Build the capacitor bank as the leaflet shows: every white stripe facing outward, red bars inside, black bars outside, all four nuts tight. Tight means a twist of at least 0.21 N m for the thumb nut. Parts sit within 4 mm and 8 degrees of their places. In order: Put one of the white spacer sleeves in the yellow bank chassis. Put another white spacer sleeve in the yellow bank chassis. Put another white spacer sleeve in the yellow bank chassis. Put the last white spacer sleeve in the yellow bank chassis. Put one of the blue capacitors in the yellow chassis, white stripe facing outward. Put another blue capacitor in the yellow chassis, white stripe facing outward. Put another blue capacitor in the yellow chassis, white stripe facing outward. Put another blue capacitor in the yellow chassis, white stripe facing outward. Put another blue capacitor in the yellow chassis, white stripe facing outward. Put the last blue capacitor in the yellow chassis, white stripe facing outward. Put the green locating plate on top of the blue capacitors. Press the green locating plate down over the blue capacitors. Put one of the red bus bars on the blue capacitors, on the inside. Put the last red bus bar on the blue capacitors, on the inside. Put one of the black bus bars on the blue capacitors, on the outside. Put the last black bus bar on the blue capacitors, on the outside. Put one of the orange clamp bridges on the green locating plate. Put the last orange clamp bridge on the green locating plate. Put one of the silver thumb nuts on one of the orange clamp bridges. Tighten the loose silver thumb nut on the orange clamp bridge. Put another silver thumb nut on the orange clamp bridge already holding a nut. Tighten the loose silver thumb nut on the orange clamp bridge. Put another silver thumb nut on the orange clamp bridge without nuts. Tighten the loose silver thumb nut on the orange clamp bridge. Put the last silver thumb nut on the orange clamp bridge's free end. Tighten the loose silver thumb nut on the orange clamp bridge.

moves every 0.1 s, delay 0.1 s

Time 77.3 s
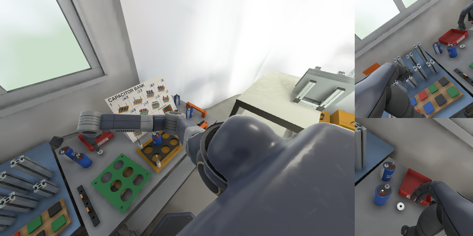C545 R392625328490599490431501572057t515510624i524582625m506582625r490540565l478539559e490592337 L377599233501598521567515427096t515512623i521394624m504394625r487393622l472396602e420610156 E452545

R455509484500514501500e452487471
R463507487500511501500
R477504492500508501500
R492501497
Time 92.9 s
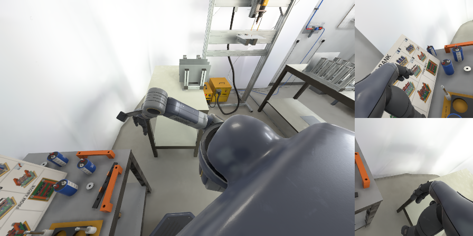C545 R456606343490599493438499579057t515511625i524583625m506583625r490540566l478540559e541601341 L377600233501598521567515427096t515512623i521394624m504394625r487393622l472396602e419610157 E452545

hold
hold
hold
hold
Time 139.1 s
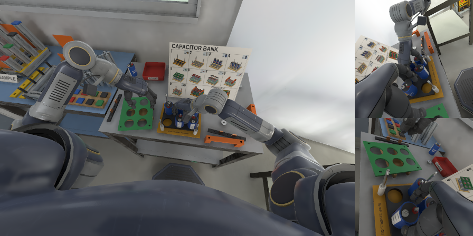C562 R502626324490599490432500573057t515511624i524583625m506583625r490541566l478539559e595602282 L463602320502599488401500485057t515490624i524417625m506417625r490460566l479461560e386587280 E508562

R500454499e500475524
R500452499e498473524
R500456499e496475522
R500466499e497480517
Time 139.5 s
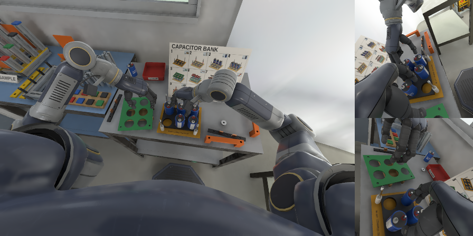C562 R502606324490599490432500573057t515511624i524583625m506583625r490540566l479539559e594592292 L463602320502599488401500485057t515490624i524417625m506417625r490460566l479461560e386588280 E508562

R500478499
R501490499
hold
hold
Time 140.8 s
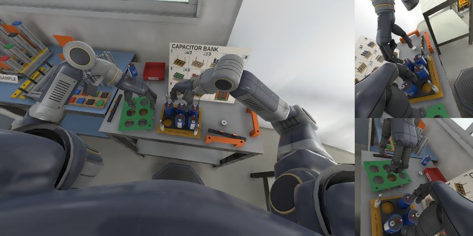C562 R501603324489599490432500573057t515511624i524583625m506583625r490540566l479539559e590588295 L462601320501599488401499485057t515490624i524417625m506417625r490460566l479461560e383587281 E508562

B499543500
B499551501
B499556501
B499559500
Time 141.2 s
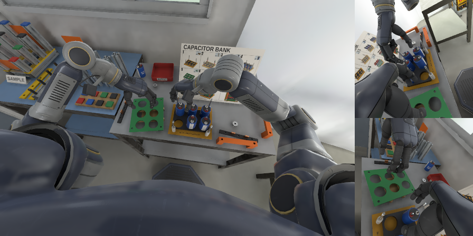C562 R502603324490599490432500573057t515511624i524583625m506583625r490540566l479539559e590588295 L463602320502599488401500485057t515490624i524417625m506417625r490460566l479461560e383588280 E508562

B499558500
B499555500
B499550500
B500543500
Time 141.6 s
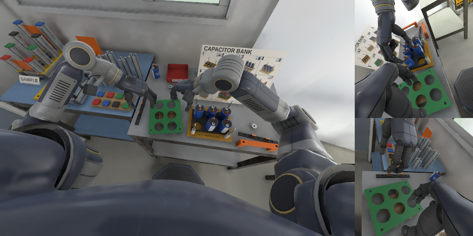C562 R502603324490599490432501573057t515511624i524583625m506583625r490540566l479539559e595588295 L463602320502599488401500485057t515490624i524417625m506417625r490460566l479461560e387587280 E508562

B500533500
B500522500
B500510500
hold
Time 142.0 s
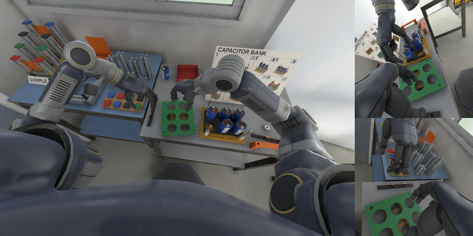C562 R503603324490599490432501573057t515511624i524583625m506583625r490540566l479539559e596588294 L464602320502599488401500485057t515490624i524417625m506417625r490460566l479461560e388587280 E508562

hold
hold
hold
hold
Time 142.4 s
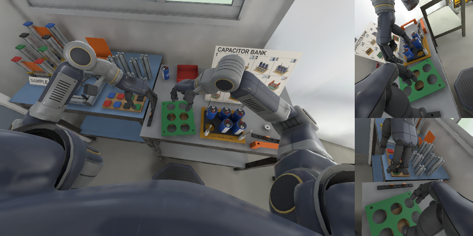C562 R502603324489599490432500573057t515511624i524583625m506583625r490540566l479539559e593588295 L463602320501599488401500485057t515490624i524417625m506417625r490460566l479461560e386587280 E508562

hold
hold
hold
hold
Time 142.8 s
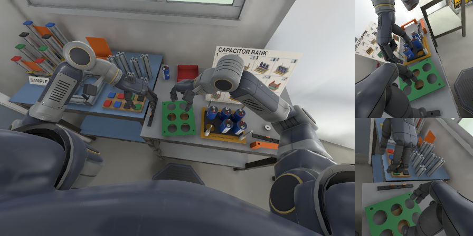C562 R502603324490599490432500573057t515511624i524583625m506583625r490540566l479539559e594588295 L463602320502599488401500485057t515490624i524417625m506417625r490460566l479461560e386587280 E508562

hold
E486498
E459495
E425491
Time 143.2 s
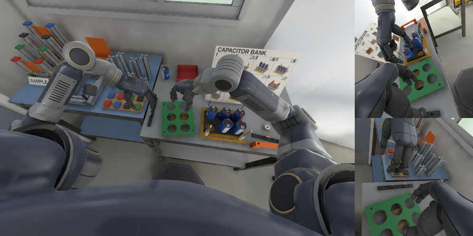C562 R500603324490599490430500571057t515511624i524583625m506583625r490540566l479539559e592588298 L460602319502599488402500483057t515490624i524417625m506417625r490460566l479461560e385588277 E506562

E396489
E382487
E386487
E409490
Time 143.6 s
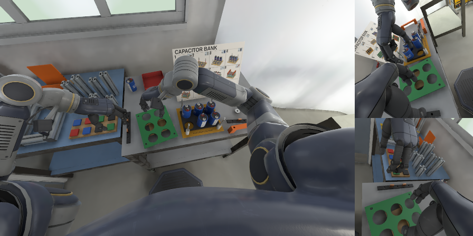C559 R458604312496599486404500529057t515511624i524583625m506583625r490540566l479539559e552589333 L426603290507599490421500438057t515490624i524417625m506417625r490460566l479461560e379588217 E478558

E443494
hold
hold
hold
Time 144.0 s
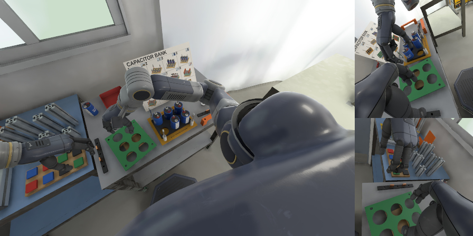C558 R444604303499599486401500510057t515511624i524583625m506583625r490540566l479539559e532589341 L416603274509599492435500424057t515490624i524417625m506417625r490460566l479461560e385589194 E467557

hold
hold
hold
L495502509500496500500t500504500i500496500m501496500
L487505519500492500500i500495500m501495500
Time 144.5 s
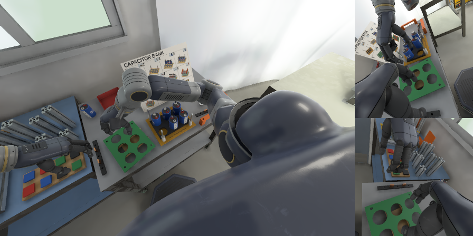C557 R443604302499599486400500510057t515511624i524583625m506583625r490540566l479539559e531589341 L414604277510599492438500421061t515491624i524415625m506416625r490460566l479461560e385589194 E467557

L480508529500488500500m500496500
L476509536500486500500e494497518
L474511539500484500500e493494520
L474511540500483501500
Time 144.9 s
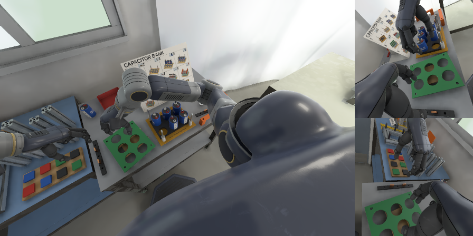C558 R443604302499599486400500510057t515511624i524583625m506583625r490540566l479539559e531589341 L405607290512599493454500411065t515493624i524413625m506413625r490460566l479461560e382588201 E467557

L475511542501483501500
L475511543501483501500
L475511542501483500500e497496527
L474510542501483500500e497494527
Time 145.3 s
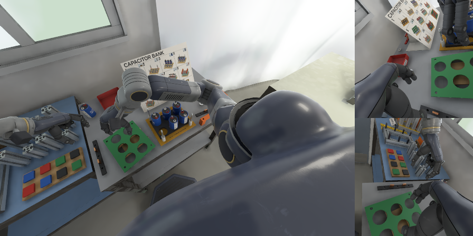C558 R443604302499599486400500510057t515511624i524583625m506583625r490540566l479539559e531589341 L393613308513599496477499403065t515493624i524412625m506413625r490460566l479461560e381587212 E467557

L474510542501482501500e498494529
L474511541501482501500e500495530
L474509540501483501500e502495531
L474508540501483501500e503492534
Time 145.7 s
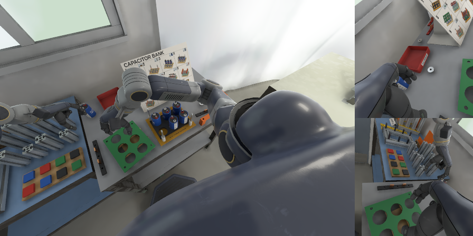C558 R443604302499599486400500510057t515511624i524583625m506583625r490540566l479539559e531589341 L381617326514599500503499400065t515493624i524412625m506413625r490460566l479461560e380584225 E467557

L473509541501483501500e505492536
L473510542501483501500e508492539
L474509542501483500500e511490542
L476507541501483500500e514487543
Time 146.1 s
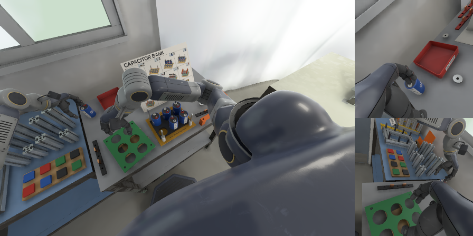C558 R443604302499599486400500510057t515511624i524583625m506583625r490540566l479539559e531589341 L368623347514599503530499405066t515493624i524412625m506413625r490460566l479461560e383580241 E467557

L480506535501486501500
L485505526501489502500
L492502514501494501500
hold
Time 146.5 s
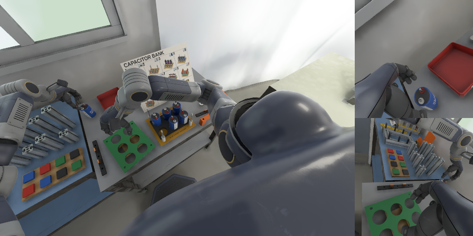C558 R443604302499599486400500510057t515511624i524583625m506583625r490540566l479539559e531589341 L362625356513599505542500409066t515493624i524412625m506413625r490460566l479461560e389576254 E467557

L500498499
hold
L501501499
L501508499
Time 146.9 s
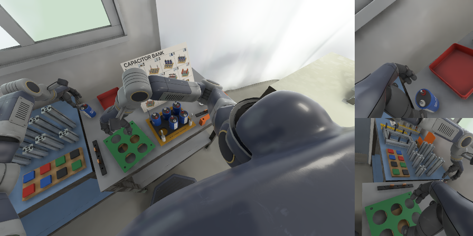C558 R443604302499599486400500510057t515511624i524583625m506583625r490540566l479539559e531589341 L362625357512599506542500409066t515493624i524412625m506413625r490460566l479461560e389576254 E467557

L500516499500499500500
L500522499
L501523499
L501520499
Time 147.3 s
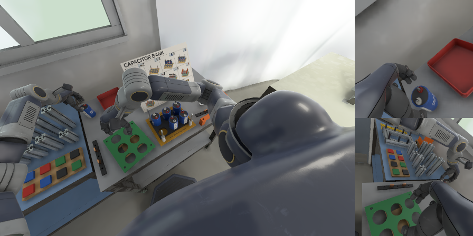C558 R443604302499599486400500510057t515511624i524583625m506583625r490540566l479539559e531589341 L362635357513599506543500410066t515493624i524412625m506413625r490460566l479461560e391580255 E467557

L502517499
L502509499
hold
hold
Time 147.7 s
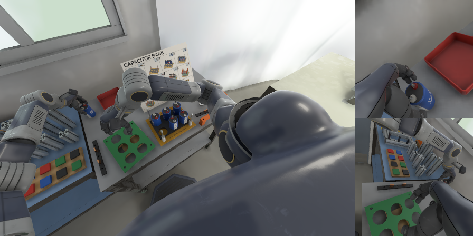C558 R443604302499599486400500510057t515511624i524583625m506583625r490540566l479539559e531589341 L362638357512599506543500410066t515493624i524412625m506413625r490460566l479461560e392582256 E467557

hold
hold
L501499498
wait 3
Lt500495500i500505500m500505500
hold
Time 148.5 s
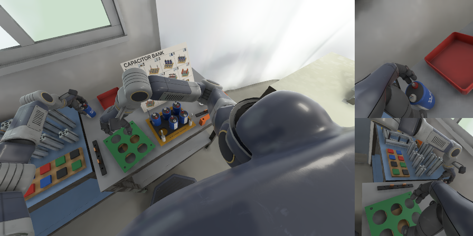C558 R443604302499599486400500510057t515511624i524583625m506583625r490540566l479539559e531589341 L362638356512599506543500410064t515493624i524413625m506414625r490460566l479461560e392582255 E467557

Lt500495500i500505500m500505500
Lt500496500i500505500m500505500
Lt500496500i500505500m500505500
Lt500496500i500505500m500505500
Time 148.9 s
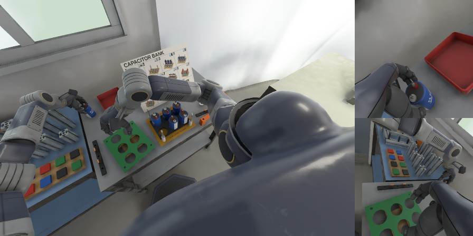C558 R443604302499599486400500510057t515511624i524583625m506583625r490540566l479539559e531589341 L362638356512599506543500410050t515486624i524421625m506421625r490460566l479461560e392582255 E467557

Lt500496500i500505500m500505500
Lt500496500i500505500m500505500
Lt500501500i500501500m501500500
Lt500493499i499503499m500503499r500500499l500500499
Lt501485498i499506499m500506498r500500497l501500497
Lt502479496i499510498m500509497
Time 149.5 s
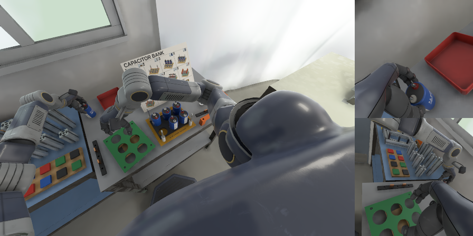C558 R443604302499599486400500510057t515511624i524583625m506583625r490540566l479539559e531589341 L362638356512599506543500410045t515484624i524424625m506424625r490460566l478461559e392582255 E467557

Lr500500497l501499497
Lt501480496i499511498m500511497r500500497l501499497
Lr500500497
Lr500500497l500500498
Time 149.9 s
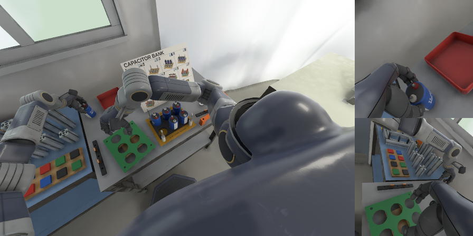C558 R443604302499599486400500510057t515511624i524583625m506583625r490540566l479539559e531589341 L362639356512599506543500410043t515482624i524425625m506425625r490460561l479460555e392582255 E467557

Lr500500497l500500498
hold
Lr500499498l500499498
R506497502500502500500 L502493498
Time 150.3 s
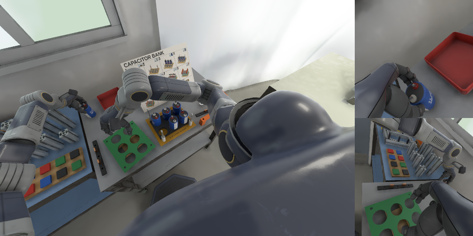C558 R443604302499599486400500510057t515511624i524583625m506583625r490540566l479539559e531589341 L362639356512599506543500410042t515483624i524425625m506425625r491460558l479460553e392582255 E467557

R515493507500504501500 L503483497
R525488512500507502500 L513476495500498500500t502480496m500510498r499499499l500499499e490491491
R535485515500510502500 L531478491500495500500
R542485518501512501500 L546483487500493500500
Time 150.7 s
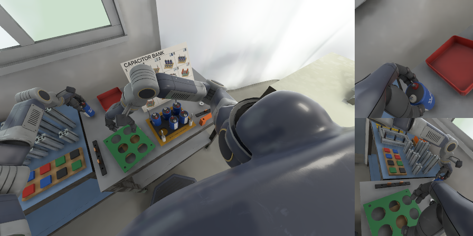C558 R451600306496599486402499518057t515511624i524583625m506583625r490540566l479539559e541590340 L366632355512599506545500411042t515483624i524425625m506425625r490459557l478459552e388580250 E467557

R544485519501512502500e541501493 L552487485500492500500r500499499
R544485520501512502500e543501490 L554488485500491500500
R545484522501513501500e541502487 L555489484499491500500
R545483522500513501500e539502484 L554489483499492499500
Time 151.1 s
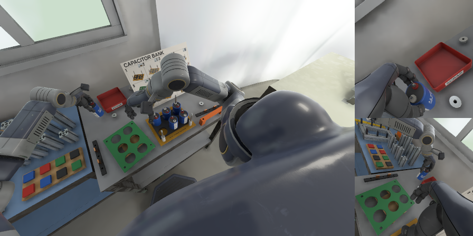C558 R472593317490599489408495538057t515511624i524583625m506583625r490540566l479539559e559591336 L391626349510599508557501418042t515483624i524425625m506425625r490458556l478458551e385581245 E467557

R545483522500513501500e538501482 L553488483500492499500
R544482523501513501500e535501482 L553488484500491500500
R544482522501513501500e532500480 L554489484499491500500
R543483522501513502500e535495477 L554490484499491500500
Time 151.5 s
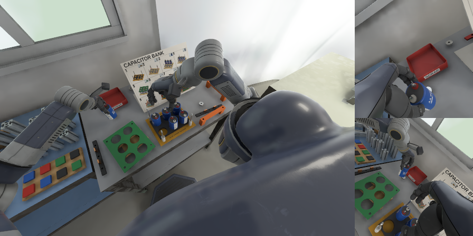C558 R490586327485599492417492556057t515511624i524583625m506583625r490540566l479539559e575592328 L413621342510599510568501426042t515483624i525425625m506425625r490458556l478458551e387582249 E467557

R543483522502513502500e538490473 L554490485499491500500
R544483521502513501500e531492474 L553489486499492500500
R543482521501513501500e522496478 L553487486499492500500
R542483521501513501500e517498481 L553487484500491499500
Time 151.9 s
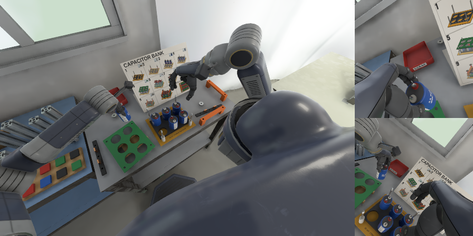C558 R509578338481598498430488571057t515511624i524583625m506583625r490540566l479539559e588590316 L436617336508599511577501436042t515483624i525425625m506425625r490458556l478458551e395581261 E467557

R541483520502512501500e515497482 L553488484500491499500
R536484517502511501500 L553489485499491500500
R528487512501509500500 L553489485499491500500e540485534
R518492507501506500500 L553493485500492500500e539473532
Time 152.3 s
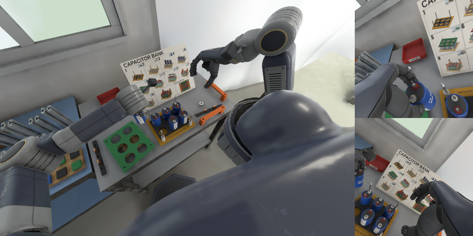C558 R524572346479598503443486581057t515511624i524583625m506583625r490540566l479539559e594588310 L459612330507599512585500447042t515483624i525425625m506425625r490458556l478458551e411578276 E467557

R507496503 L552499485500492500500e541471528
L543513486499493500500e538477521
L526532491500496500500e522486511
L511542495500498499500e511492505
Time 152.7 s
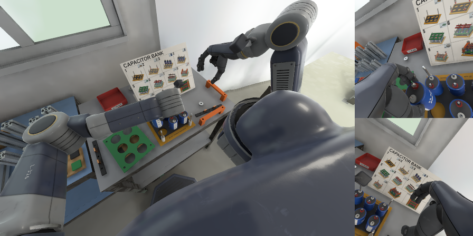C558 R526571347479598504445485582057t515511624i524583625m506583625r490540566l479539559e594588309 L476616326505599512589501455042t515483624i525425625m506425625r490458556l478458551e425569285 E467557

L502537498e506499502
L499524499e502504500
L499511498
Lt503479496m499510497r500499499
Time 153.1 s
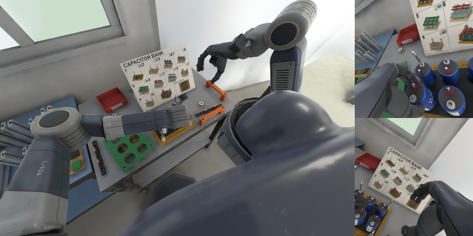C558 R526571347479598504445485582057t515511624i524583625m506583625r490540566l479539559e594588309 L478631325506599512590500456042t515483624i525425625m506425625r490458556l478458551e427569285 E467557

hold
hold
hold
hold
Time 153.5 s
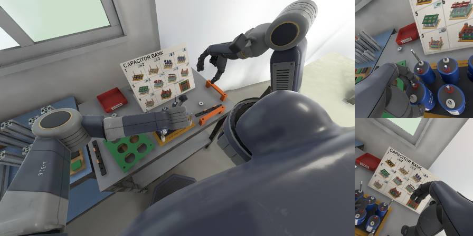C558 R526571347479598504445485582057t515511624i524583625m506583625r490540566l479539559e594588309 L478631325506599512590500456042t516483624i524425625m505426625r490457556l478458551e426569285 E467557

hold
R499499497 L499499499
L498499499
hold
R499499498
hold
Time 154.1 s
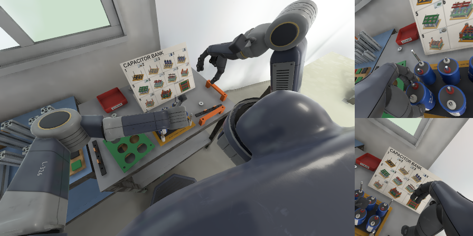C558 R526571347479598504445485582057t515511624i524583625m506583625r490540566l479539559e594588309 L478631325506599512590500456042t516483624i524425625m505426625r490457556l478458551e426570285 E467557

Lt501479496
L500500498500501501500
L499502498500502501500
L498504498
L498505498500501500500
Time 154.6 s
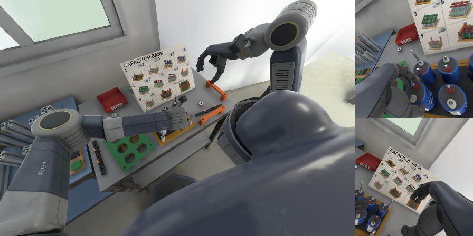C558 R526571347479598504445485582057t515511624i524583625m506583625r490540566l479539559e594588309 L477632325505599512589501454042t516483624i524425625m505426625r490457556l478458551e426570285 E467557

L500504498
L500504498
L500504499
L500504498
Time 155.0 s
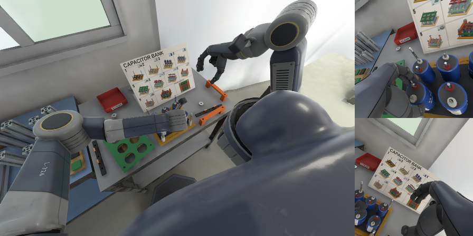C558 R526571347479598504445485582057t515511624i524583625m506583625r490540566l479539559e594588309 L477635325505599511589501454042t516483624i524425625m505426625r490457556l478458551e426571284 E467557

L500504498500500500500
L500504499
L499503499
hold
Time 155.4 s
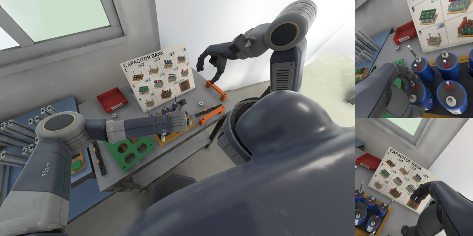C558 R526571347479598504445485582057t515511624i524583625m506583625r490540566l479539559e594588309 L477636325505599511589501454042t515483624i524425625m505426625r490457556l478458551e426572284 E467557

L500499499t500479496m501509498
hold
hold
hold
